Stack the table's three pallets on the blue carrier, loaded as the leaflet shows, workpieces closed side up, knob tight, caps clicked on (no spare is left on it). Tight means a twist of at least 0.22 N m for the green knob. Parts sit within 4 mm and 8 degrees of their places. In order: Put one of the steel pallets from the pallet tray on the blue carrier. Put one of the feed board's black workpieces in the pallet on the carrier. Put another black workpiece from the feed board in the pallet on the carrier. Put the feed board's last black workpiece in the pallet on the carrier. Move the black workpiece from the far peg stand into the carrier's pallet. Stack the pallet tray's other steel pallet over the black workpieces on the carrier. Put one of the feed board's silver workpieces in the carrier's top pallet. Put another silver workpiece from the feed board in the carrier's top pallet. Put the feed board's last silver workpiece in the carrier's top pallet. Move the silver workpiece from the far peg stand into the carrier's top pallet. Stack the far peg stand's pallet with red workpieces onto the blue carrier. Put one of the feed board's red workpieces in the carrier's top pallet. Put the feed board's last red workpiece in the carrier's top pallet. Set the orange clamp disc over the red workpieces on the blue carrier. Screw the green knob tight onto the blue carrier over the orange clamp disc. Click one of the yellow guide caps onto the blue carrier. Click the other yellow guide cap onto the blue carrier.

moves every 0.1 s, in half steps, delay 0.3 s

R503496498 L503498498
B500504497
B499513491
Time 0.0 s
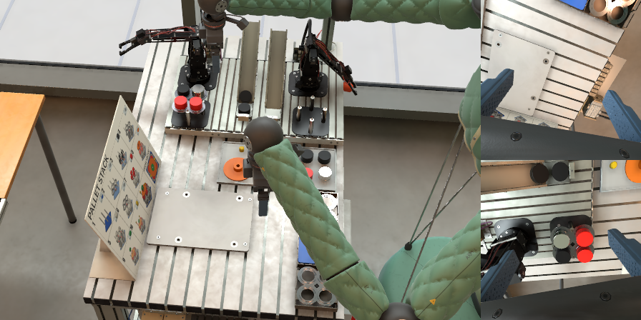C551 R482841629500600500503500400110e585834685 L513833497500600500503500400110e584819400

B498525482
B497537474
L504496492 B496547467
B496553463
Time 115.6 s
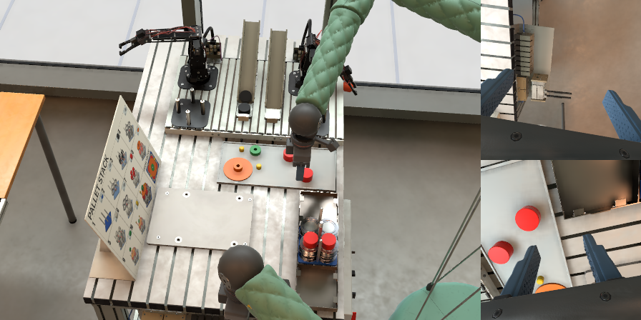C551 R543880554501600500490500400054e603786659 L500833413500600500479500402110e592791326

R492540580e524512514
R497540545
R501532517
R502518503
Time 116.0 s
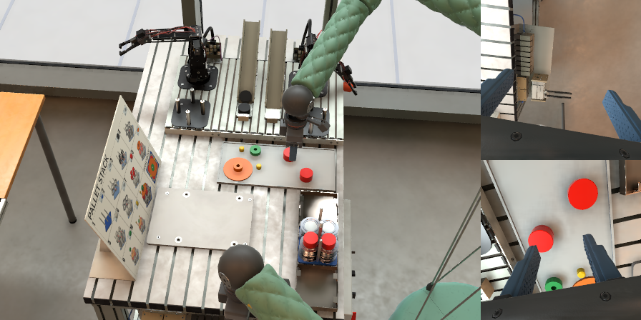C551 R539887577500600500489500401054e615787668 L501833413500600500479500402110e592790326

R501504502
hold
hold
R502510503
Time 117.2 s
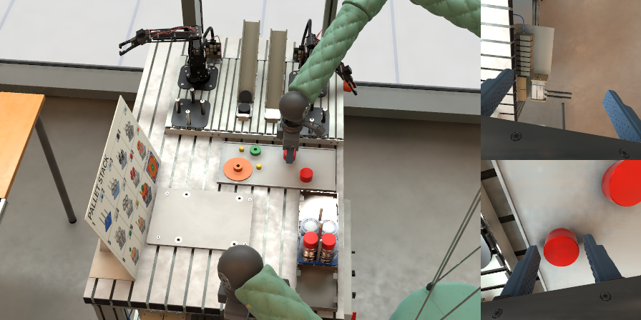C551 R539901584500600500489500401054e617793669 L500833413500600500479500402110e592790326

R501498502500500500460
R501498502500500500490
R503498500500500500490
R503498500500500500490
hold
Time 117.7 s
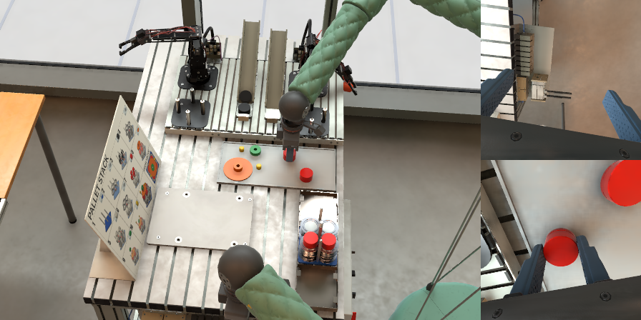C551 R538901584500600500489501401039e617793668 L500833413500600500479500402110e592790326

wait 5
R501500502
hold
hold
R501482502
R503464500
R512440483e492474499
R528428461e488468497
R544438433
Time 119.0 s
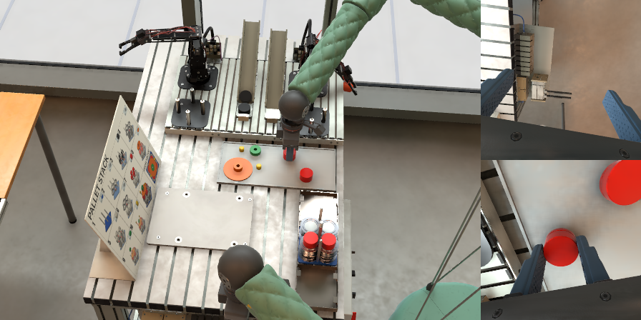C551 R538897583500600501489501401039e617791669 L500833413500600500479500402110e592790326

R555462414
R559474406
R557474407e457506468
R560476408e453506463
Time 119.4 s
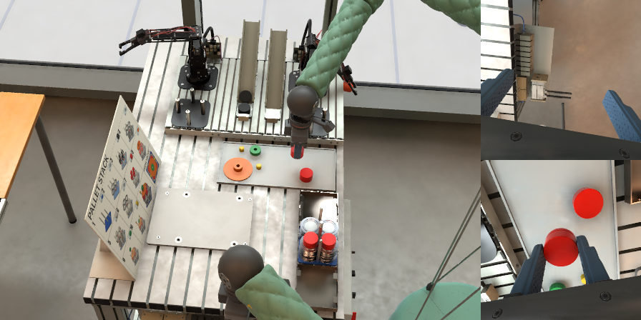C551 R545886573500600501489501401039e616787669 L501833413500600500479500402110e592790326

R560476408e450508458
R560476408e446510453
R559474403e441510447
R548478399e434516435
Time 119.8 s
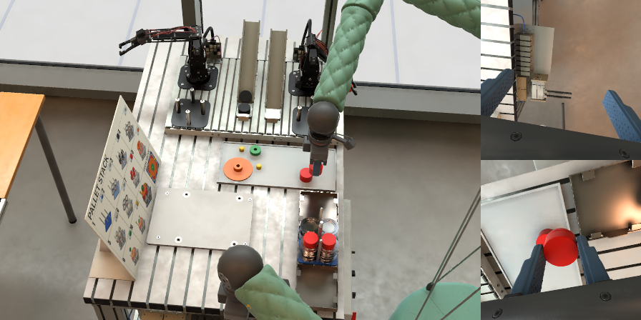C551 R558881551500600501489501401039e606788661 L500833413500600500479500402110e592790326

R532486394e427520423
R509494389e420522407
R488500393e424520402
R470504407
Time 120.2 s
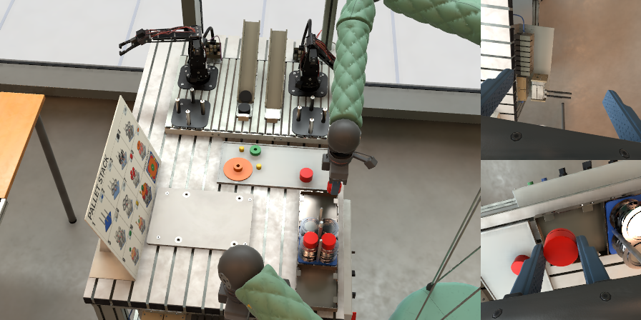C551 R568877529500600501489501401039e592790648 L500833413500600500479500402110e592790326

R460508430
R472516461
R489520486
R499514498
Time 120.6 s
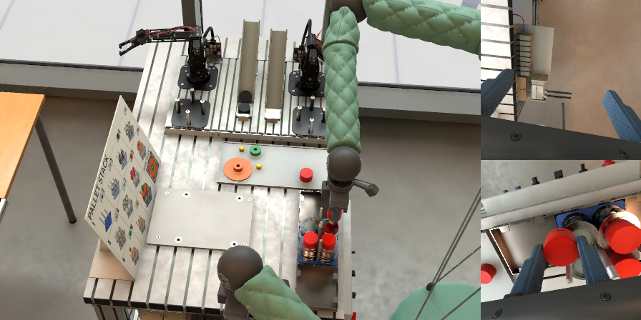C551 R562878509501600501489501401039e579794630 L500833413500600500479500402110e592790326

R501502502498500501500
hold
hold
hold
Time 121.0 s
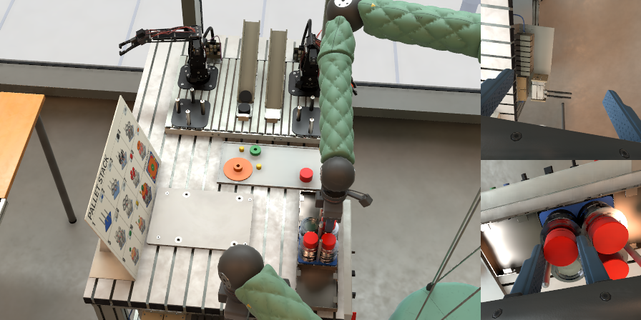C551 R560881507500600500489500401039e578796628 L500833414500600500479500402110e592790326

hold
R503500500
R506502501
R506506501
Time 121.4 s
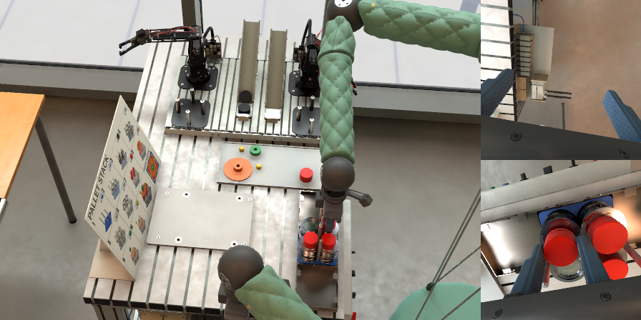C551 R560881507500600500489500401039e578796628 L500833413500600500479500402110e592790326

R503506500
hold
hold
R504500502500500500514
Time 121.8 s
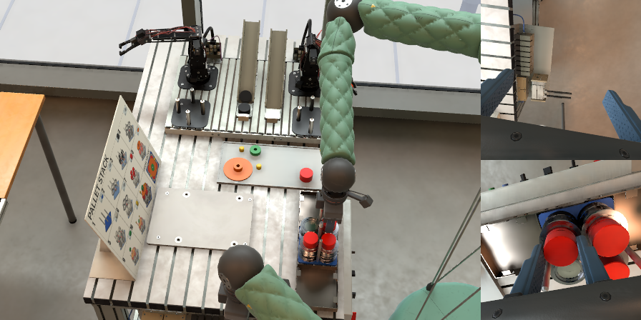C551 R561883507500600500489500401039e578797628 L500833413500600500479500402110e592790326

R504500502500500500507
hold
hold
R501494502
R503480500
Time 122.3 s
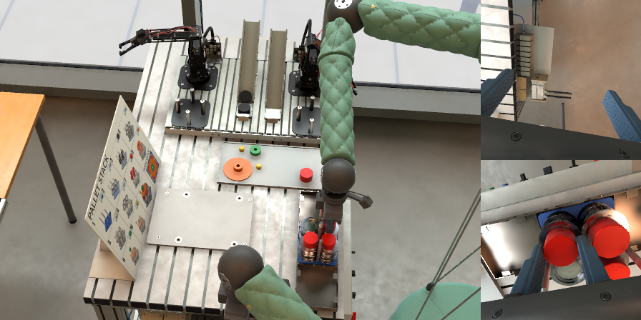C551 R561883507500600500489500401046e578797628 L500833413500600500479500402110e592790326

R509466505e497480502
R518456529e511470527
R526456559500500500508e530468555
R525474587e549478573
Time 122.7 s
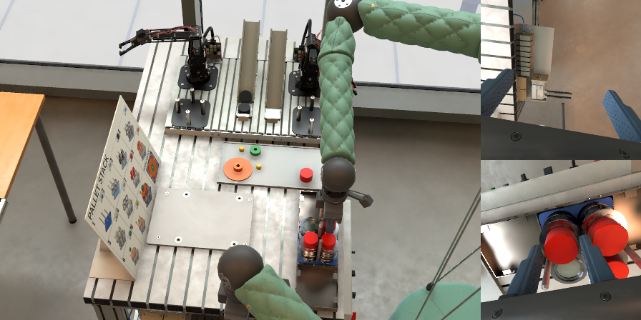C551 R561881507500600500489500401046e578797628 L500833413500600500479500402110e592790326

R520494604e564488585
R500512607e566498578
R478524606e562500566
R466530600e554496557
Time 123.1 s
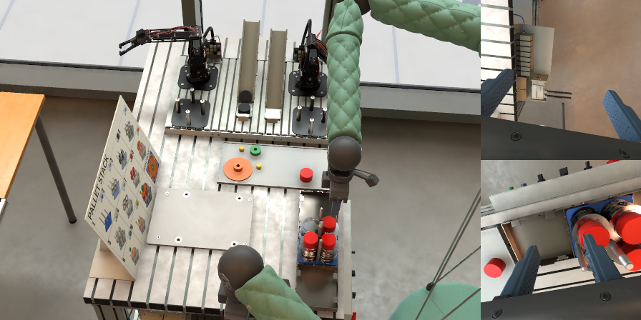C551 R565874520500600500489500401054e585790639 L500833413500600500479500402110e592790326

R459532598
R458532596
R459534598
R467542581e532508525
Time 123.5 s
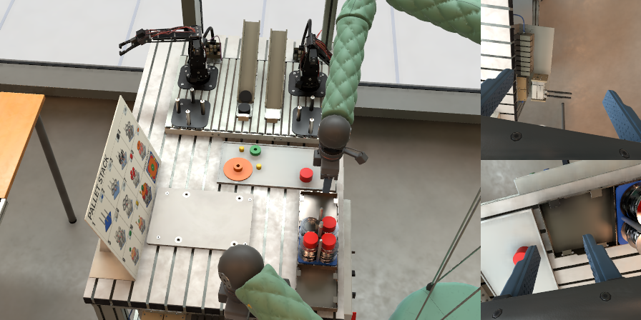C551 R560880542500600500489500401054e599789655 L500833413500600500479500402110e592790326

R475550565
R484544538
R492532516
R498516501
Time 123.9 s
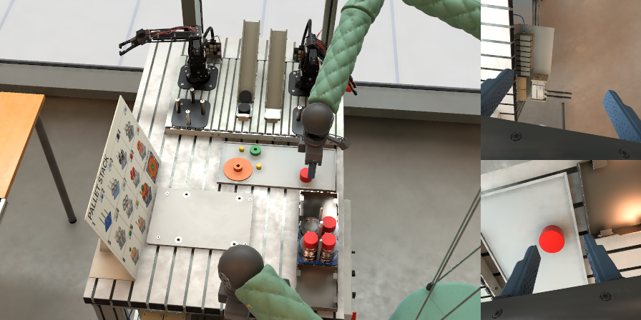C551 R551890562501600500489500401054e610790664 L500833414500600500479500402110e592790326

hold
hold
hold
R502510503
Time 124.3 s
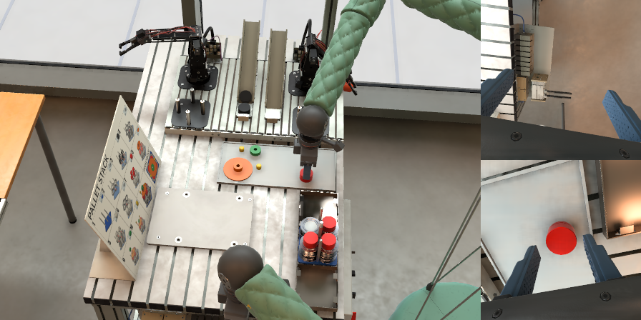C551 R550895563501600500489500401054e611793664 L500833413500600500479500402110e592790326

R502524503
R503528500
R503524500
R503514500
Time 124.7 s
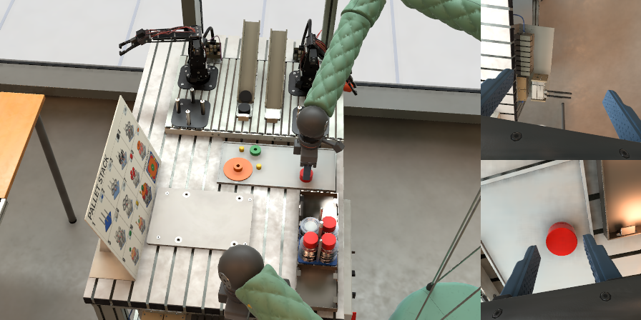C551 R550896564500600500489500401054e611793664 L500833413500600500479500402110e592790326

hold
hold
R501496502498500501460
R501496502498500501460
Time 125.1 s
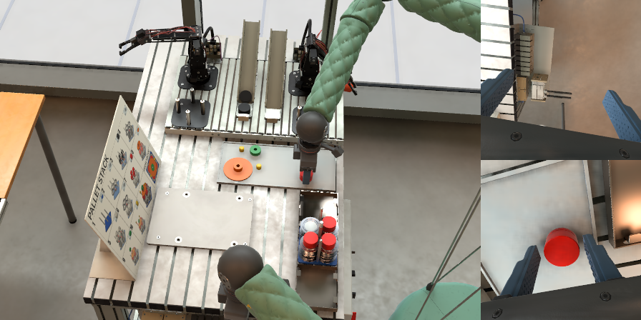C551 R550901564500600500489500401054e610796663 L500833413500600500479500402110e592790326

R501498502500500500460
R503498500500500500460e488498491
R503498500500500500490
R501498502500500500490
R501498502500500500490
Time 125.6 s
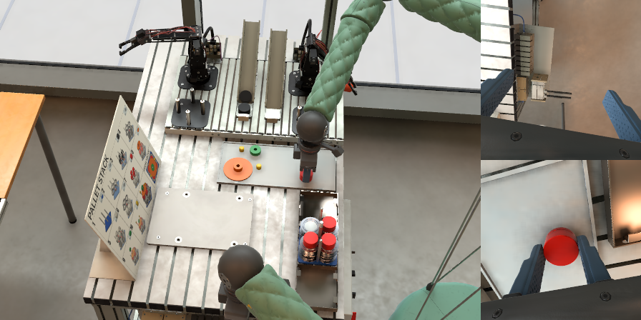C551 R550901564500600500489500401039e611796663 L500833413500600500479500402110e592790326

hold
hold
hold
hold
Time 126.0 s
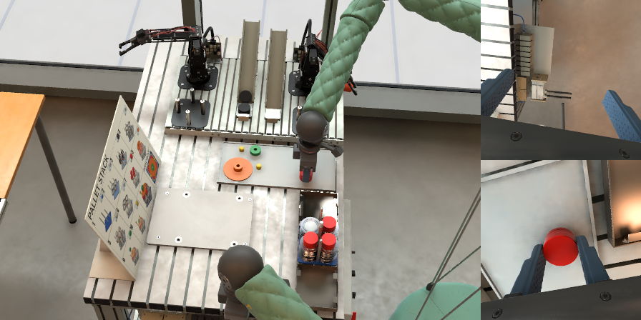C551 R550901564500600500489500401038e610796663 L500833413500600500479500402110e592790326

R503484500
R503466498
R501440484
R500426467e475474484
R495436435e450476465
R491458411
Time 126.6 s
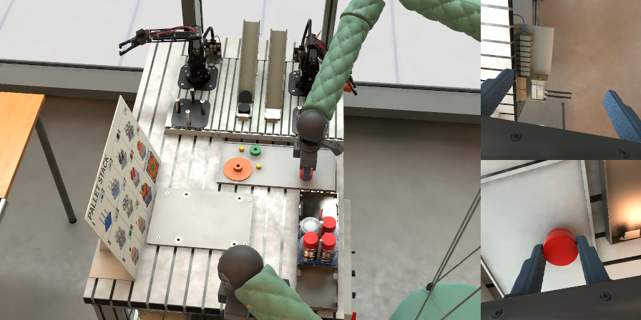C551 R550896563500600500489500401038e610793664 L500833413500600500479500402110e592790326

R490472399
R490472399e428508427
R492472399e429502426
R493470397e429502419
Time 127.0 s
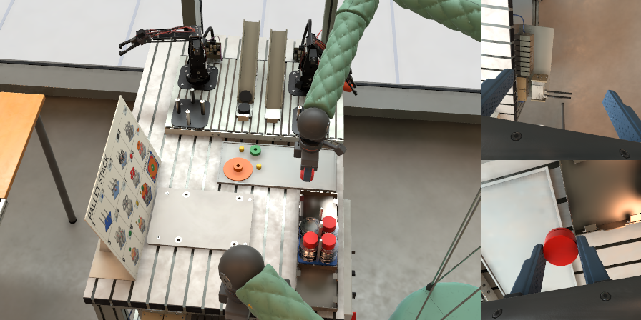C551 R549886551500600500489500401038e602790658 L501833413500600500479500402110e592790326

R496474397e433506418
R499478402e440508420
R511490413
R519502430
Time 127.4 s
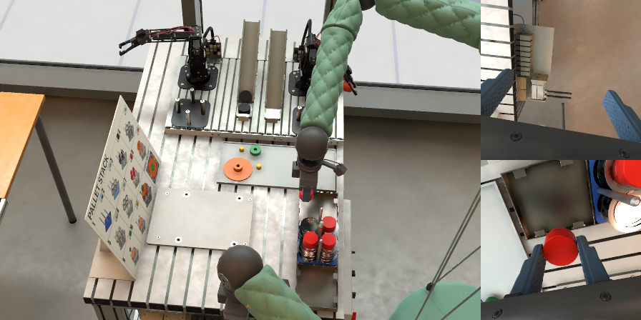C551 R546880529500600500489500401038e588790643 L500833413500600500479500402110e592790326

R516514459
R511520484
hold
R502502503
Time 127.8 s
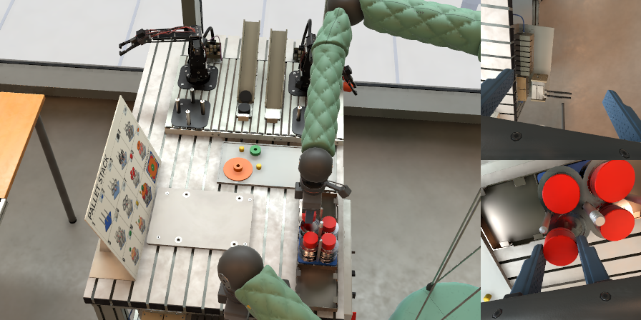C551 R548879509500600500489500401038e577793627 L500833413500600500479500402110e592790326

hold
hold
hold
hold
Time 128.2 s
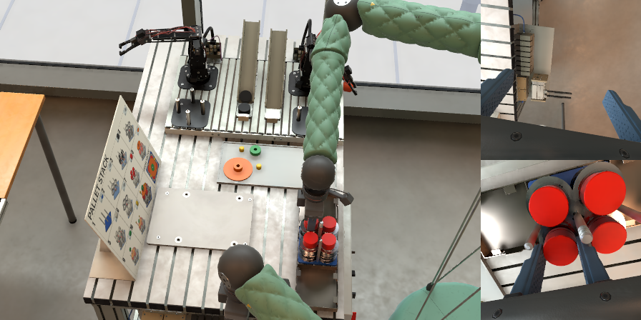C551 R548881508500600500489500401038e577794627 L500833414500600500479500402110e592790326

R503500500
R502502503
R502504503
R502506503
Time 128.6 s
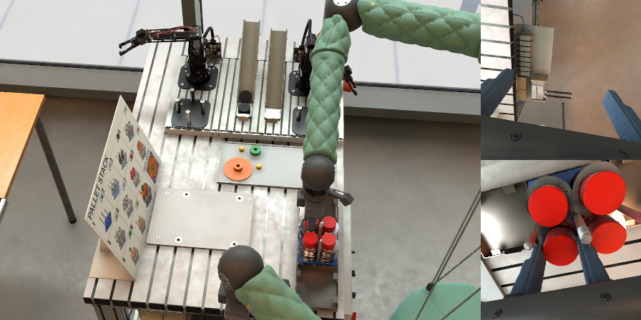C551 R548881508500600500489500401038e577795627 L500833413500600500479500402110e592790326

hold
hold
R503498500500500500514
R503498500500500500507
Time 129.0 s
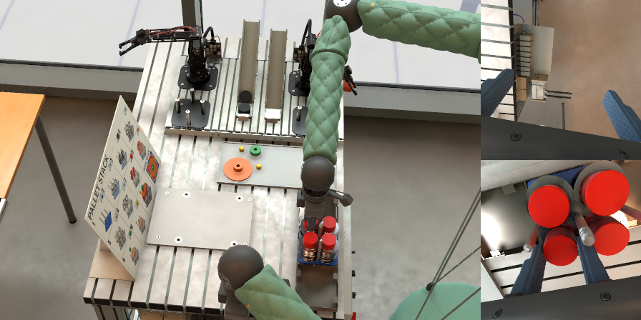C551 R548883508500600500489500401038e577795627 L500833413500600500479500402110e592790326

hold
hold
hold
hold
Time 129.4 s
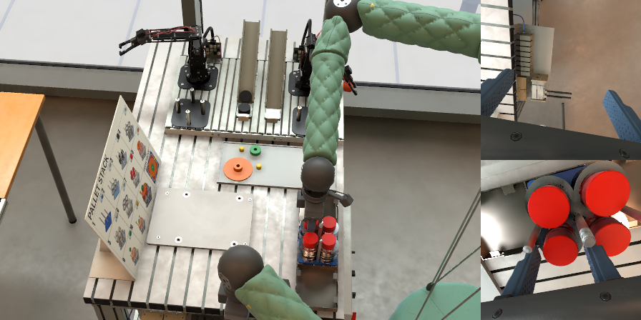C551 R548883508500600500489500401052e577795627 L500833413500600500479500402110e592790326

R501494502
R500482503
R498468507
R496458531e508472519
R494456561500500500503
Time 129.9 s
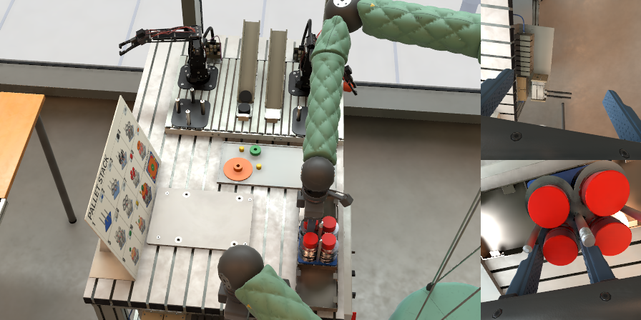C551 R548882508500600500489500401045e577795627 L500833413500600500479500402110e592790326

R488470588
R480490602500500500495
R461504599e538494549
R442514586e526494533
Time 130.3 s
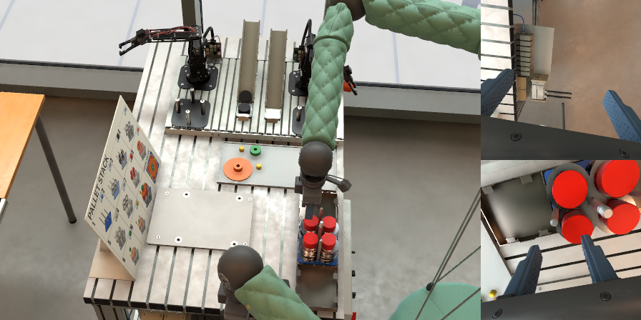C551 R547875516500600500489500401048e580790633 L500833413500600500479500402110e592790326

R427522579e516504518
R422524576e510508510
R424522572
R425522573
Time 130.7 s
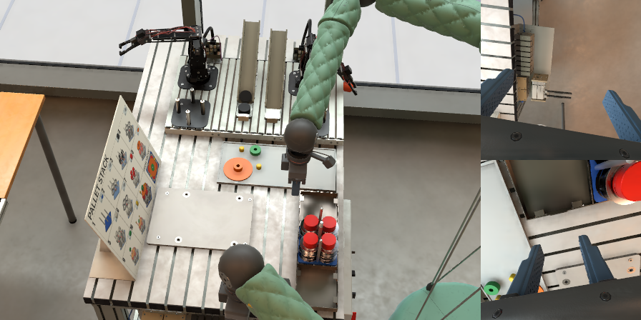C551 R537877536500600500489500401044e589787645 L501833414500600500479500402110e592790326

R427522575
R425522576e493510491
R424522575
R424522572
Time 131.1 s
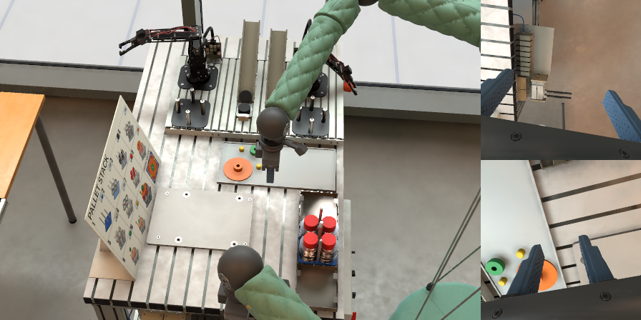C551 R520882551501600500489500401044e592789648 L500833413500600500479500402110e592790326

R438534561
R453542550
R474540528
R491528512e487522480
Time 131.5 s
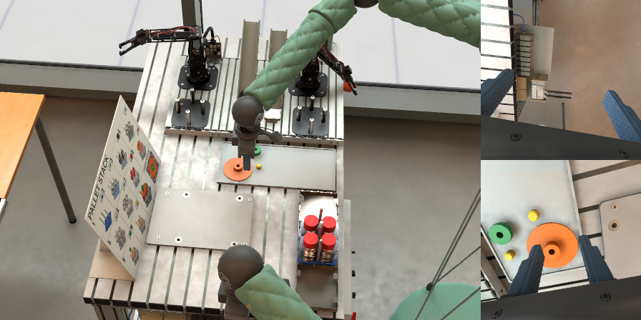C551 R504888567501600500489500401044e593790648 L500833413500600500479500402110e592790326

R501514502e485510481
Re489506486
R503498500
hold
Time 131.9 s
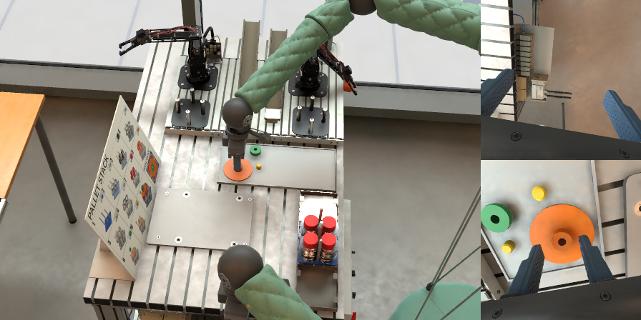C551 R498896572501600500489500401044e592795646 L500833413500600500479500402110e592790326

R501500502
R501510502
R502520499
R502524499
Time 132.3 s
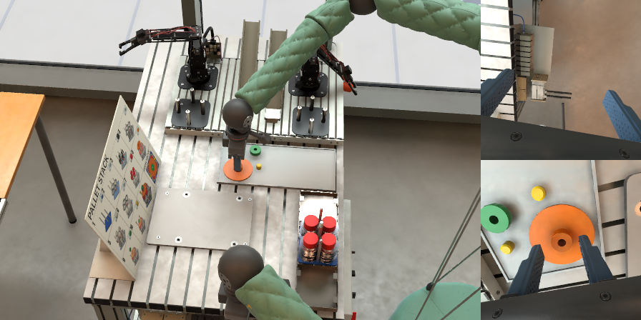C551 R498896572500600500489500401044e591795646 L500833413500600500479500402110e592790326

R503522500
hold
R503502500
hold
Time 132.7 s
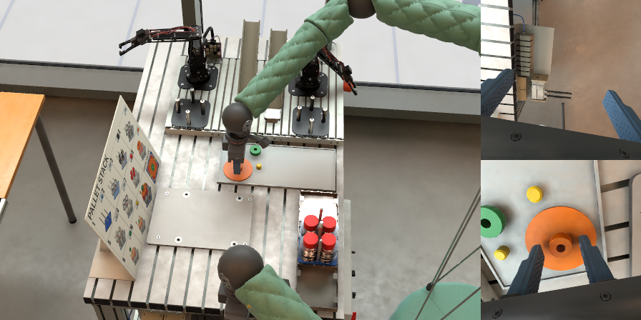C551 R498901571500600500489500401044e591798645 L500833413500600500479500402110e592790326

R503498500500500500460
R503498500500500500460
R501498502500500500460
R501496502500500500462
hold
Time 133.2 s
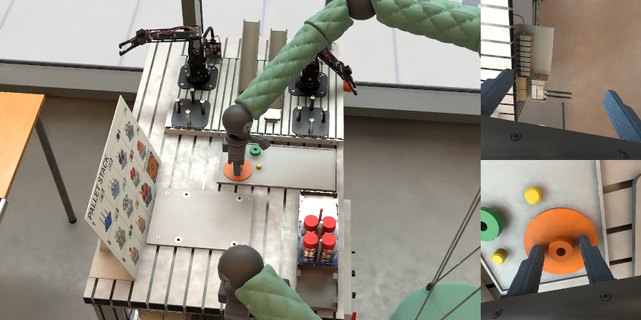C551 R498902571500600500489500401044e591798645 L500833413500600500479500402110e592790326

hold
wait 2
R504482502
R504462499
R509434493e496474501
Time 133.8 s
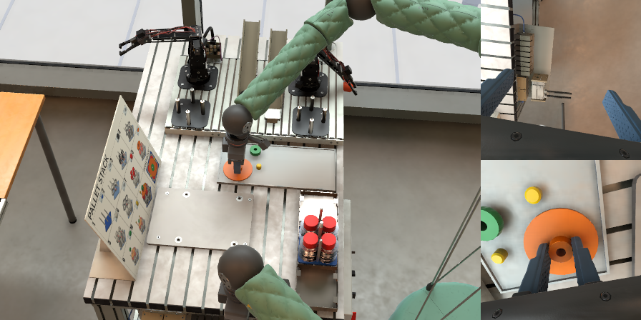C551 R498902571501600500489500401027e591798644 L500833413500600500479500402110e592790326

R520420480e493464501
R537422456e490464497
R554440435
R561452425
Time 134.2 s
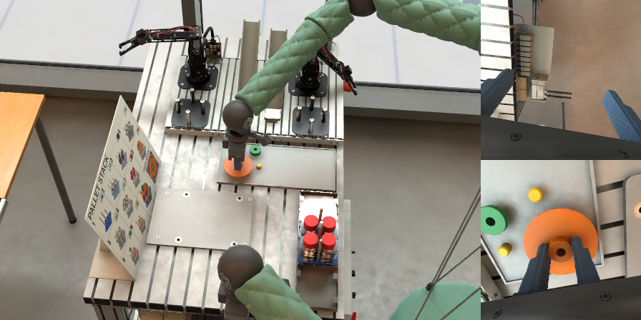C551 R499895571500600500489500401027e592795646 L500833413500600500479500402110e592790326

R563454421
R564456420
R564456420e476490473
R565458421e474488470
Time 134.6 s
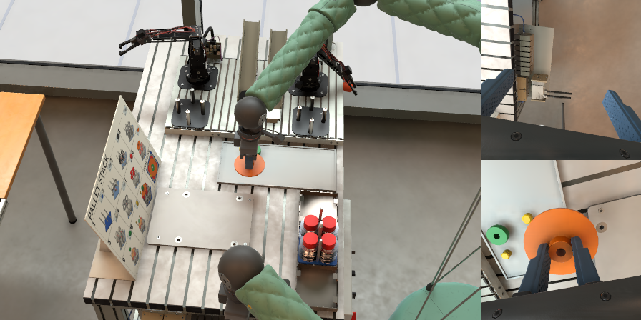C551 R510880556500600500489500401027e591787647 L500833413500600500479500402110e592790326

R567458423e473488468
R567464423e473494468
R567466420e469498461
R570474417e467500457
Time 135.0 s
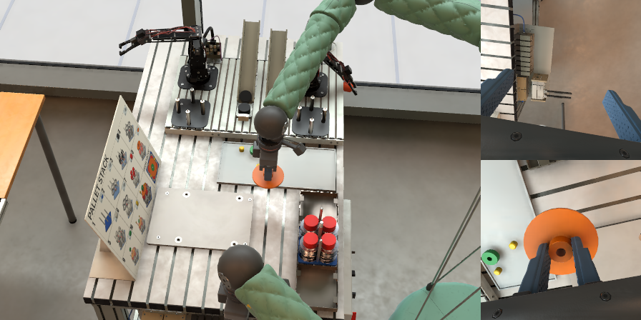C551 R523871539500600501489501401027e587783643 L500833413500600500479500402110e592790326

R570482417
R570492415
R567496417
R564500422e463512440
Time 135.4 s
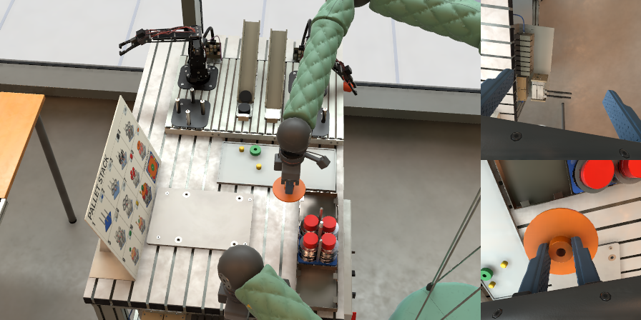C551 R537866522500600500489500401027e581782635 L500833413500600500479500402110e592791326

R554500433e468512446
R537504453
R521512478
R508506494
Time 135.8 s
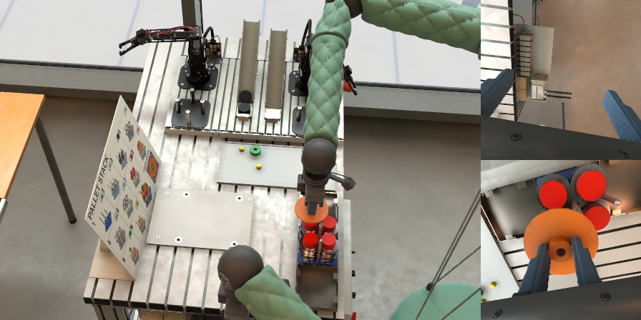C551 R549865507500600500489501401027e576784627 L500833413500600500479500402110e592790326

hold
R504498502
hold
R503498500
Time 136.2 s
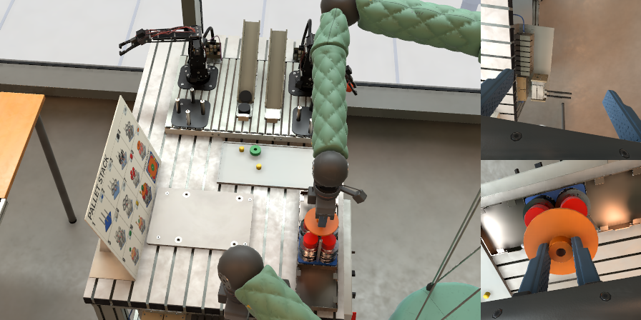C551 R554867500501600500489500401027e573786622 L500833413500600500479500402110e592790326

hold
hold
R504500505
R505504506
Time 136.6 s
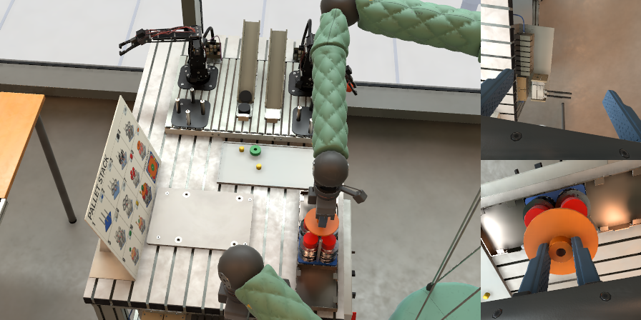C551 R554867500501600500489500401027e573786622 L500833413500600500479500402110e592790326

R504512505
R502516503
R501510502
R503502500
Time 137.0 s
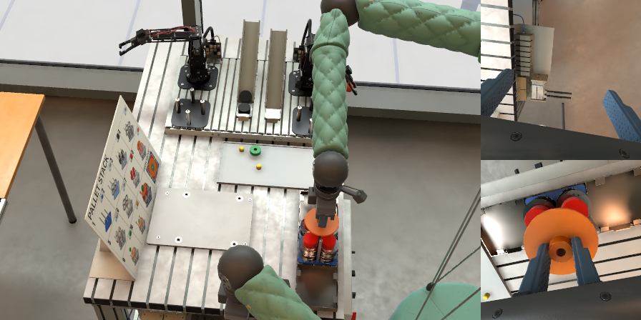C551 R554868500501600500489500401027e573786622 L500833413500600500479500402110e592790326

hold
hold
hold
hold
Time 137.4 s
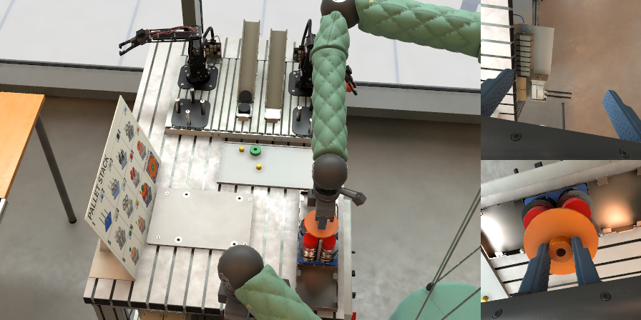C551 R554871500501600500489500401027e573788622 L500833413500600500479500402110e592790326

R501512502
R502526503
R504532502
R501528502
R503518500
hold
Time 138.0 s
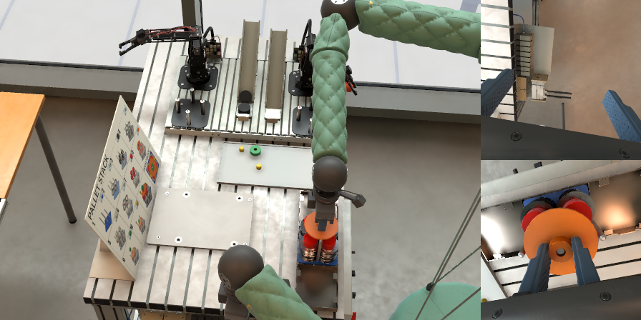C551 R554874500501600500489500401027e574791622 L500833413500600500479500402110e592790326

hold
hold
R501498502500500500514
hold
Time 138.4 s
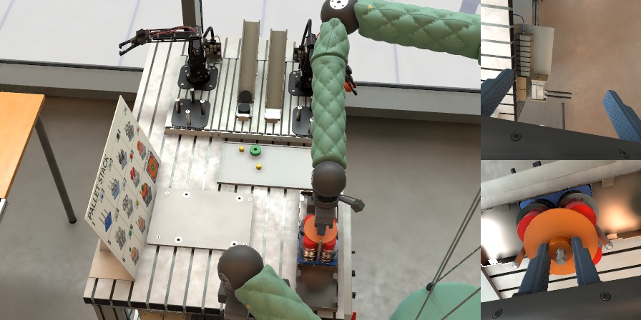C551 R554878500501600500489500401027e574793621 L500833413500600500479500402110e592790326

hold
hold
R504488502e496492495
R504470502
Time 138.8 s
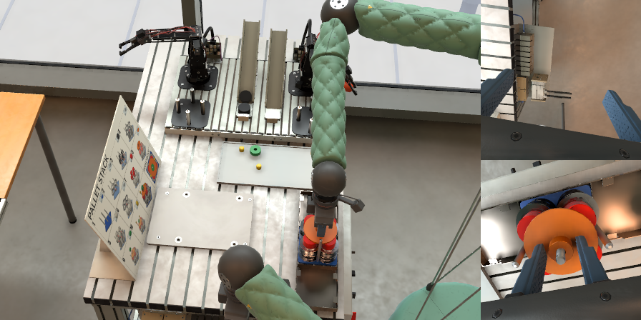C551 R554878500501600500489500401041e574793621 L500833413500600500479500402110e592790326

R497454515498496501500
R485448539500492500500
R470454566500486500508
R460474589500478500500e535472561
